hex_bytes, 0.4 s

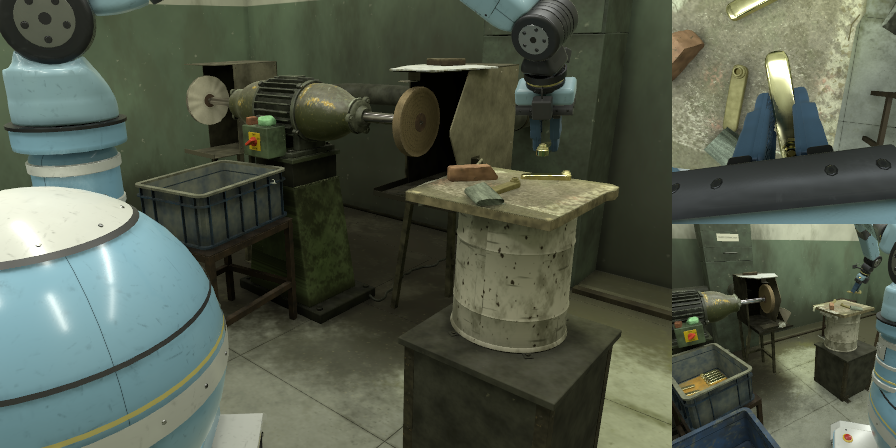R 388 198 1030, 23 90 37, 89 -4 -46, 21. Camera 964, -1 32 95, 100 2 0

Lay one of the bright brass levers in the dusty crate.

95F39A6C575480069DFFB
